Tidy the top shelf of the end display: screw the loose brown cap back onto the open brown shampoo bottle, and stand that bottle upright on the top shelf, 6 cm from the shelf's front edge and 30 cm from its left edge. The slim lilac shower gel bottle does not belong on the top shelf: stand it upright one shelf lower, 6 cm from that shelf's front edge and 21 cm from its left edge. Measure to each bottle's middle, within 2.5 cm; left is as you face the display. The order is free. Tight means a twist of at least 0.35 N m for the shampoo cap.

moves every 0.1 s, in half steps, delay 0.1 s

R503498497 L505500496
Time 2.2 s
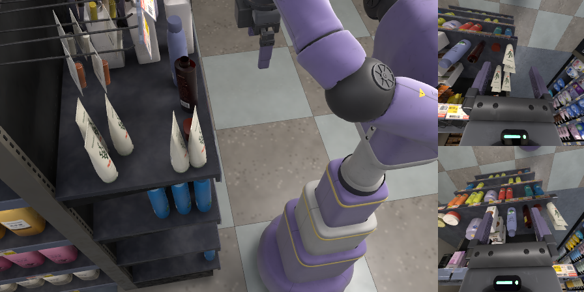C558 R534621431500600500516500401068e578590462 L517616371500600500517500401068e546592329

R501510489493502498500 L505500496501496502500
R493526474482504497500 L505498496501492502500
R485550449462508493500 L505498493504484502500e505490493
R477572422440516489500 L503498492507476505500e508482485
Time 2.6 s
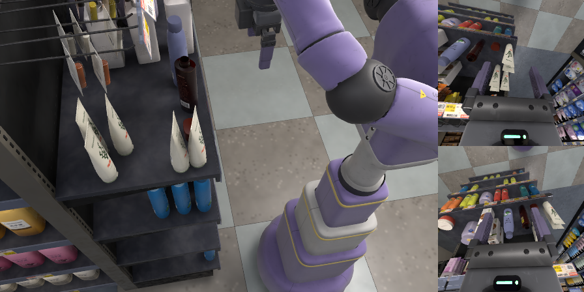C558 R533625427502599490514490402068e577592463 L518616371500600501521501402068e546592328

R472572407426528485500 L503498492508472506500e510484481
R472556410422536483500 L505496490508470503500e511486480
R472540419422542480500 L506496489508470503500e513484481
R471528427425548478500 L508496491508470503500e511486482
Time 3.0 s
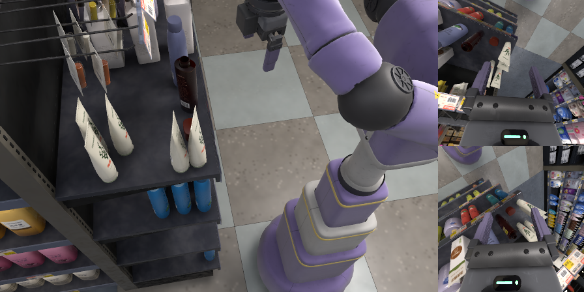C558 R526639409505579439490440421068e571607467 L517616369495600506542507409068e549588323

R467518444429552477500 L508494491508470503500
R463510461434556476500 L506496489510470505500
R458506479435558474500 L505498490511470504500
R455504494437558473500 L506496489510470502500
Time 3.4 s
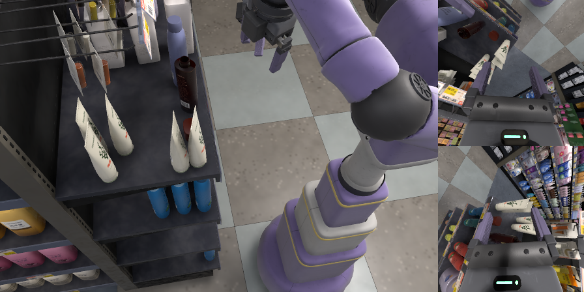C558 R515643398480534408451416479068e575637466 L518615368490599512563516424068e552586316

R452508512440560470500e540568479 L508496491510472502500
R450514528441562469500e541558477 L506494492511472501500
R450520543443562471500e541556475 L505494490511470501500
R452528555444564469500e540552470 L505496490511470501500
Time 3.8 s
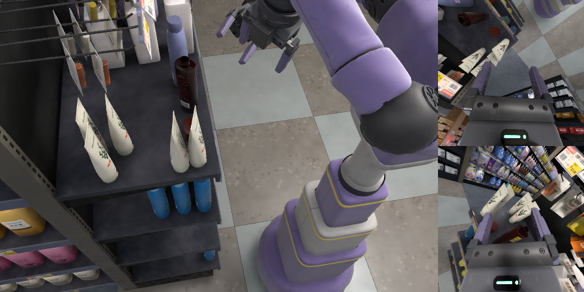C558 R504646404444502417438433541068e584650461 L518614366486598517578522442068e553585312

R457540566446564468500e541546467 L506496489513470502500
R469550577446564468500 L508496488513472502500
R481562585448564468500 L508496488511472501500
R491570587451564468500 L508496491511472501500
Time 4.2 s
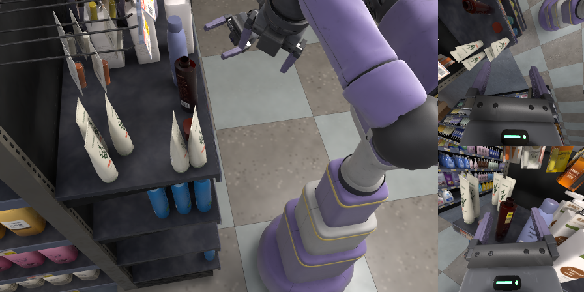C558 R497655418415492448453468582068e592658455 L519614364481596521588526460068e555585308

R498564574458552473500 L506498492510478499500
R504548550470536481500 L506498495507486499500
R504528526485522489500 L505500496503492500500
R504510510 L503500497501496502500
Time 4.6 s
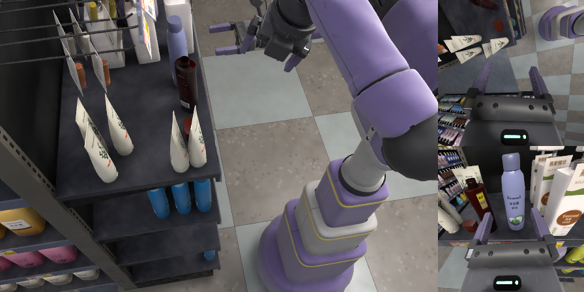C558 R496668432402499481481499598068e599663448 L520613363478594524593528475068e557585305

hold
hold
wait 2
L506498498
R505496496 L507498496
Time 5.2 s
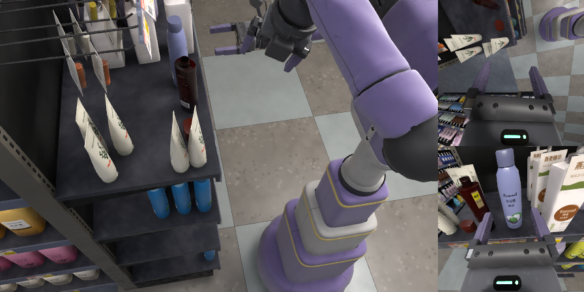C558 R496668432401500483483500599068e599664447 L520613363477594524593529476068e557585305

L506498495
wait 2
R503498497
hold
R495500497
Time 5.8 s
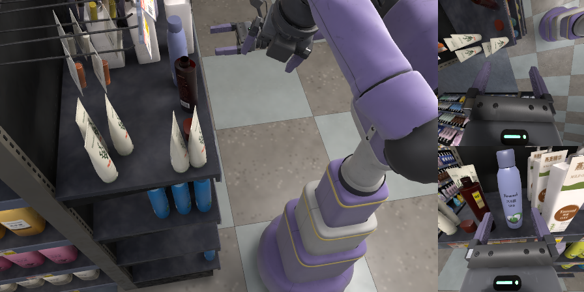C558 R497668432401500483483500599068e599663447 L520613363477594524593529476068e557585304

R482502494
R462504490
R446508486
R439508484
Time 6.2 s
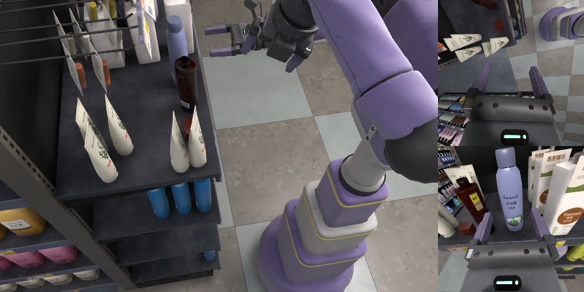C558 R490669431401499483483500599068e590665447 L520613363477594524593529476068e557585304

R442504485
R444500485 L506498498
R447498488
R457498490
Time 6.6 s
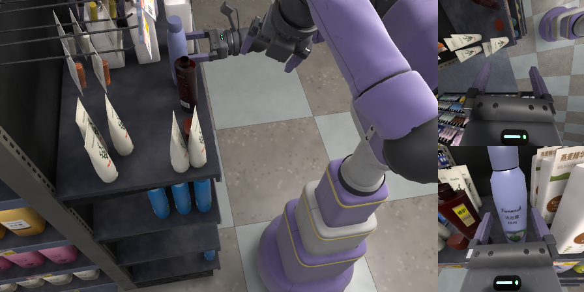C558 R476670428401499483483500599068e577666444 L520613363477594524593529476068e558585304

R468498494
R480498496
R492498497
hold
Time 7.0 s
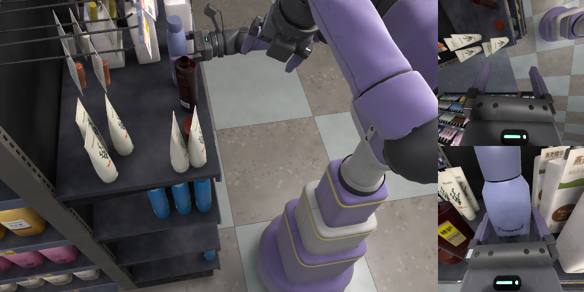C558 R469670427401499483483500599068e572666443 L520613363477594524593529476068e558585304

hold
R503498497500500500466
hold
hold
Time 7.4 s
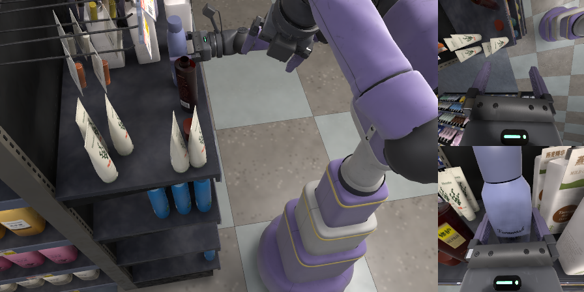C558 R469671427401500483483500599067e571666443 L520613363477594524593529476068e558585304

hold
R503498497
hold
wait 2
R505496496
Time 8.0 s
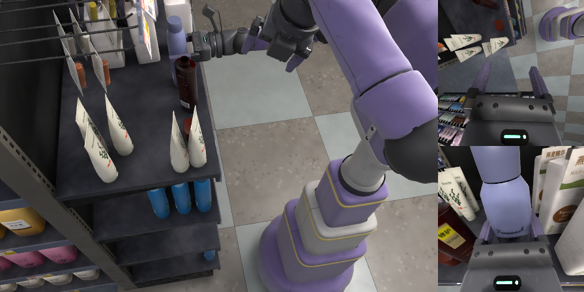C558 R468671427401500483483500599055e571666443 L520613363477594524593529476068e557585304

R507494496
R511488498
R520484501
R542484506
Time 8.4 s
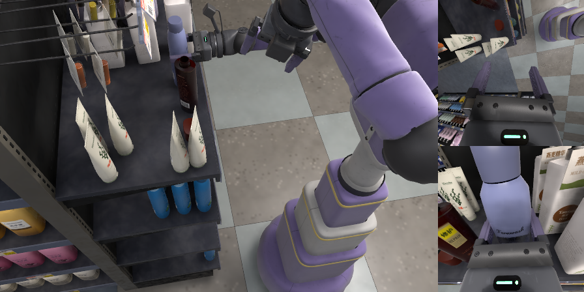C558 R470669426401500483483500599055e573665445 L520613363477594524593529476068e558585304

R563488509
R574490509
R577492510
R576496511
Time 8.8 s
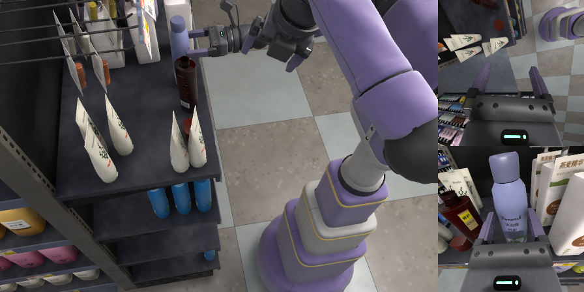C558 R483667429401500483483500599056e587663450 L520613363477594524593529476068e558585304

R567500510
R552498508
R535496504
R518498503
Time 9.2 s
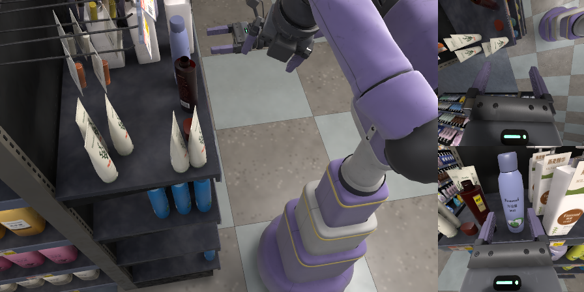C558 R496667431401500483483500599055e599662449 L520613363477594524593529476068e557585304

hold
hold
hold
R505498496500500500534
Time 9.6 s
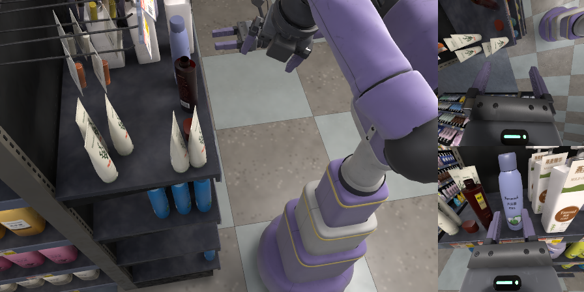C558 R497667431401500483483500599034e599662449 L520613363477594524593529476068e557585304

hold
hold
hold
hold
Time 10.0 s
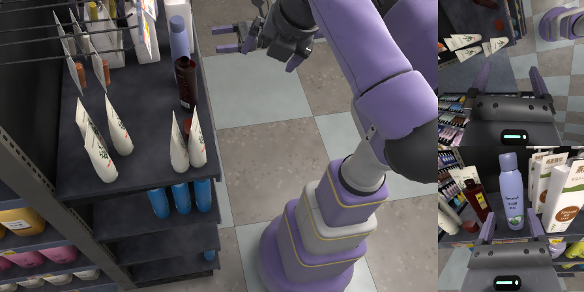C558 R497667431401500483483500599062e600662449 L520613363477594524593529476068e557585304

hold
R502500499
R490502498
R476504497
R455508491
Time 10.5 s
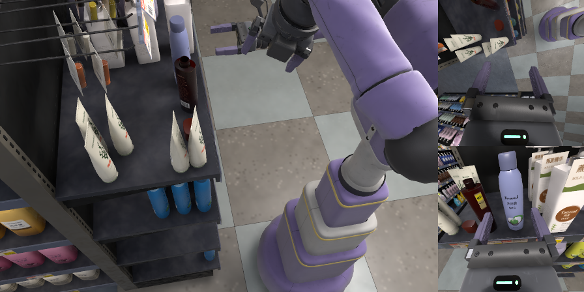C558 R496667431401500483483500599068e598663449 L520613363477594524593529476068e557585304

R437512486
R427508486
R430504489
R441500490
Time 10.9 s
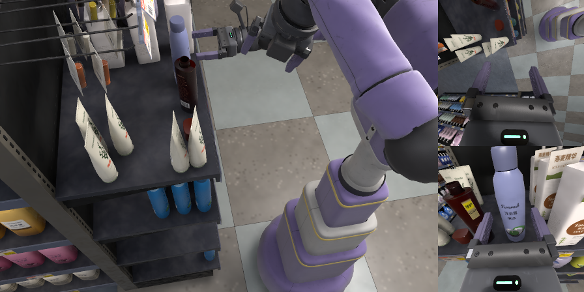C558 R482670429401499483483500599068e585665447 L520613363477594524593529476068e557585304

R453498488
R471498491
R486500493
R496500495
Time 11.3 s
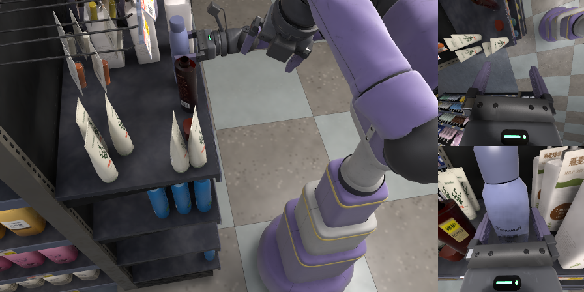C558 R471670427401500483483500599068e573666444 L520613363477594524593529476068e558585304

hold
hold
R504498499500500500466
hold
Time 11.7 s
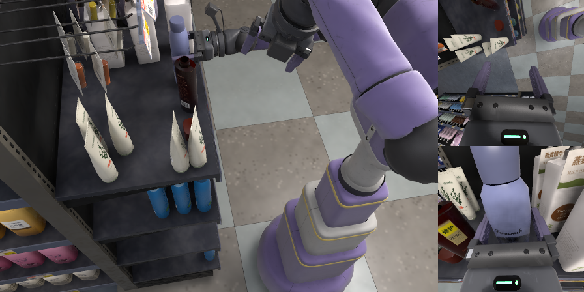C558 R470670427401500483483500599067e573666444 L520613363477594524593529476068e558585304

R503498497
hold
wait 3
R504494499
R510488499
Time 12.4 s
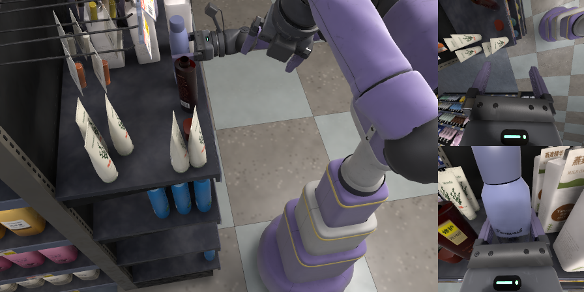C558 R470670427401500483483500599056e573665444 L520613363477594524593529476068e557585304

R520482499
R541482501
R559482507
R573484511
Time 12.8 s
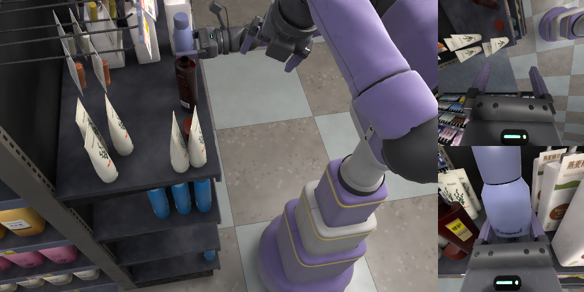C558 R476668428401500483483500599056e580663449 L520613363477594524593529476068e558585304

R579486511
R576494511
R566500509
R548500506
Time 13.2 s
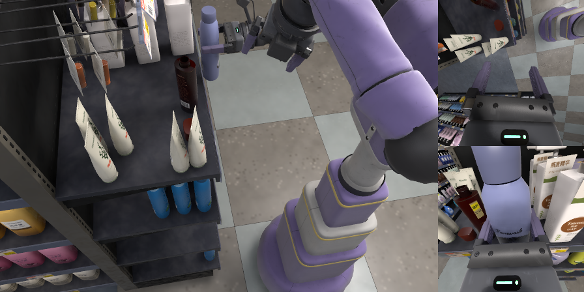C558 R492666431401500483483500599056e596662450 L520613363477594524593529476068e558585304

R530498503
R515498502
hold
hold
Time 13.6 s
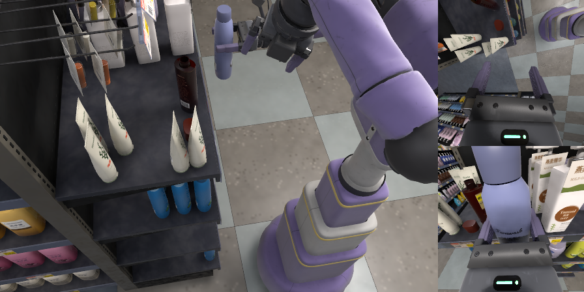C558 R498667432401500483483500599056e600662449 L520613363477594524593529476068e557585304

hold
R503498497
R503506497e495510497 L505504496e490518504
R502516499e493520498 L503514497e484534503
R500526497e493528504 L503528497e486544505
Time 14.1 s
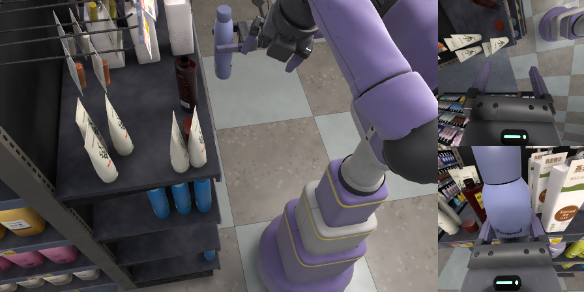C558 R498668432401500483483500599056e600664448 L520614363477594524593529476068e556589304

R502534499e493536504 L503538497e487552503
R504542499e496544498 L503546497e487558503
R503552497e496552490 L504554499e487560501
R503546497e495548494 L504548499e489556502
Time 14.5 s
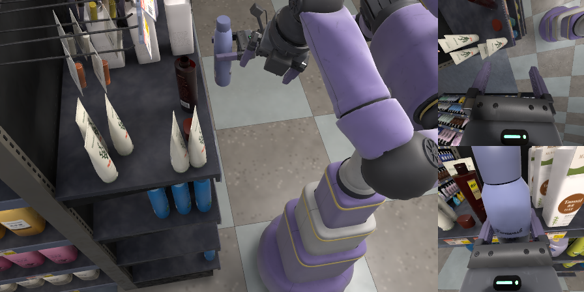C558 R497677432401500483483500599056e600674447 L520623363477594524593529476068e554601304

R503538497e494540502 L503540497e491550502
R504538499e495538504 L503538497e493548504
R504540499e496540501 L503542497e491548502
R503536497e495538504 L504540499e493546504
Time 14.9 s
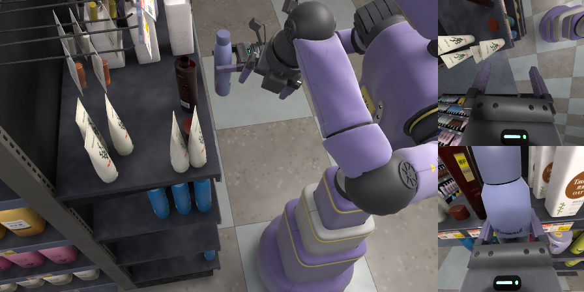C558 R497687432401500483483500599056e600683447 L520633363477594524593529476068e552611304

R502536499e494538505 L506538498e493546504
R504538499e495540504 L505540496e493548504
R504542499e497544500 L503544497e491550502
R503540497e494542502 L503542497e491550505
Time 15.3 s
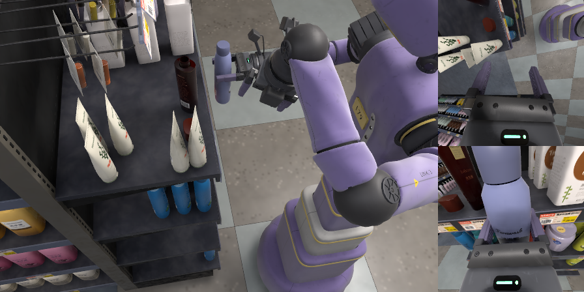C558 R497696432401500483483500599056e600692447 L520642363477594524593529476068e551622304

R502538499e494540502 L503540497e491550505
R502538499e494540502 L503540497e490548504
R503538497e496540501 L504540499e491548502
R504538499e496540501 L504540499e493548504
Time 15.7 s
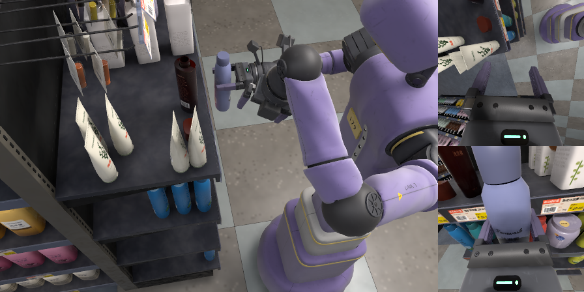C558 R497705432401500483483500599056e600699446 L520651363477594524593529476068e550630304

R504534499e495536507 L503536497e491546505
R503526497e492528515 L503528497e492542507
R502516499e492518515 L504518499e492532507
R503506500e494510505 Le494516505
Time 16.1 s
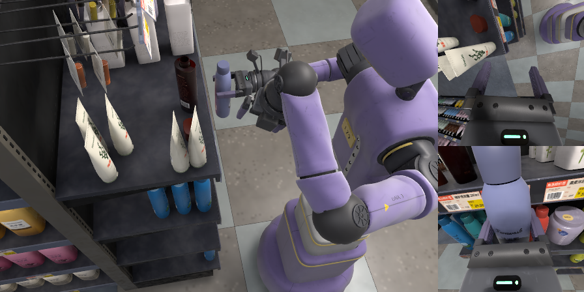C558 R497712431401500483483500599056e600707448 L520659363477594524593529476068e549640304

Re496504501
hold
R503498497
L503500497
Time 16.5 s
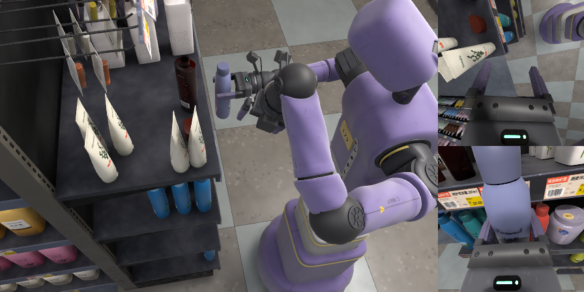C558 R497713432401500483483500599056e600708448 L520659363477594524593529476068e548641305

hold
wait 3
R503500497e498508489
R505508493e500516479
R506522489
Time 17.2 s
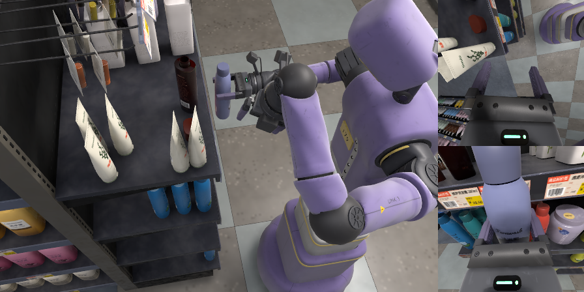C558 R497714431401500483483500599056e600709447 L520659363477594524593529476068e548641305

R510542478500502500500
R514558464500504500500
R515562447500508500500
R514560437500508500500
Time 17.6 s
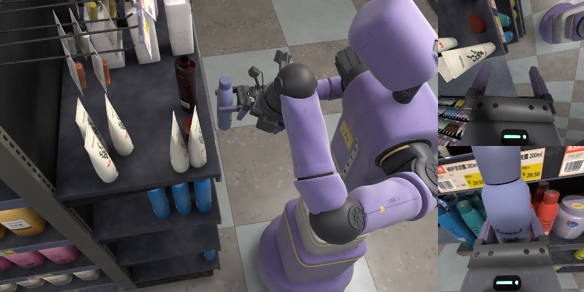C558 R499726424401499487487500599056e602718431 L520659363477594524593529476068e548641305

R509558437499508498500e498532388
R501558443499508498500e486522393
R484552461e467514425
R468544478e449512460
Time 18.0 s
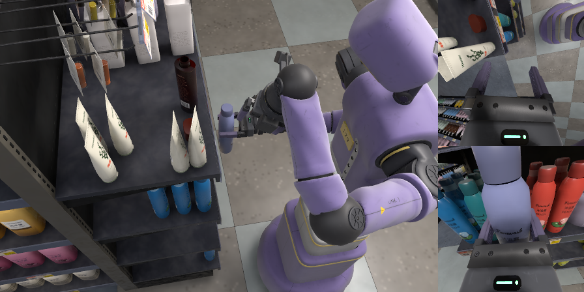C558 R499738413400499492492500600056e602723412 L520659362477594524593529476068e548641305

R448530489
R437516494
R431506497
R432500495
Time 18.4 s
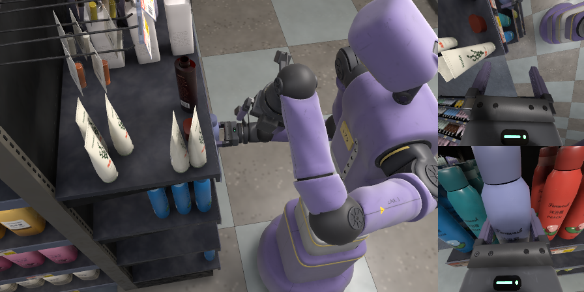C558 R485744410400499492492501600056e584725405 L520659363477594524593529476068e548641305

R442502497502502499500
R453504498
R467506499
R480508501
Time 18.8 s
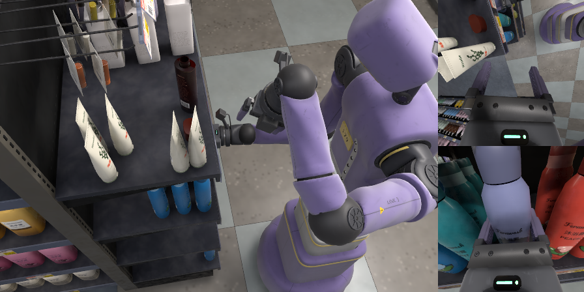C558 R473746409400499492492500600056e572724404 L520659363477594524593529476068e548641305

R493506501
R500504500
hold
hold
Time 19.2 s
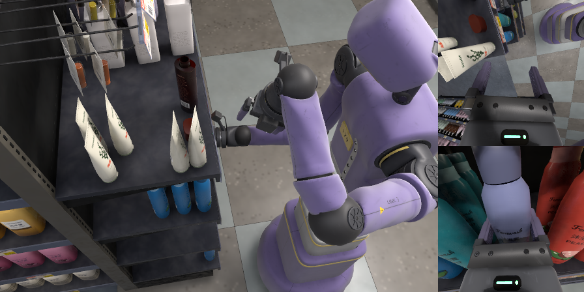C558 R472747409400500493493500600056e570723403 L520659363477594524593529476068e548641305

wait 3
R504496502
R503496503
hold
hold
